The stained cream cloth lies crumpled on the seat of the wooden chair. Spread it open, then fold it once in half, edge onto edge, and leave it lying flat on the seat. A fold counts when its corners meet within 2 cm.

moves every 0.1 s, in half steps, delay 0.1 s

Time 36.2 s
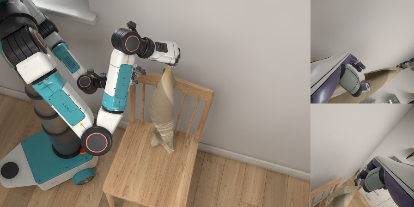C561 R521737419525596513596474508000t516541622i523549619m507549623r492529564l483531557e461751353 L491780431585475453451497413040t515480622i523426623m506425623r491469578l482468570e388781490

L491490506498498503500
hold
hold
hold
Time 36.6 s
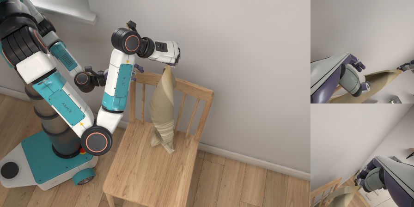C561 R521737420525596513596474508000t516541622i523549619m507549623r492529564l483531557e461751353 L490779433586476455453495412040t515480622i523426623m506425623r491469578l482468570e385781490

hold
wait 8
Re503478481
Re507456461
Re506444456
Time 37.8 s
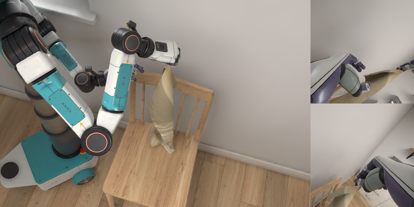C561 R521737420525596513596474508000t516541622i523549619m507549623r492529564l483531557e461749351 L490779433586476455453495412040t515480622i523426623m506425623r491469578l482468570e385781490

Re505440457
Re505436460
Re504444469
hold
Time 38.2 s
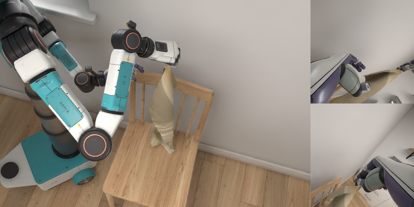C561 R521737420525596512596474508000t516541622i523549619m507549623r492529564l483531557e463736342 L490779433586476455453495412040t515480622i523426623m506425623r491469578l482468570e385782490

hold
hold
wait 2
L499498502
R494494501501500503500 L499496509499494502500
